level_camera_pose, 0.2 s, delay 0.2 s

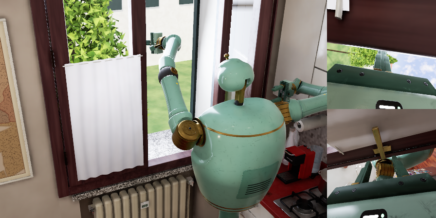R 573 802 1809, -79 0 -62, 0 100 0, 55. L -109 588 2034, -78 15 60, -3 -98 20, 0. Camera 2423, 0 44 90, 100 0 0
R643701702421500438500600500055 L473647759422515560497402520000

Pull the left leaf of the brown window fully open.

L472647758421516559495402521000
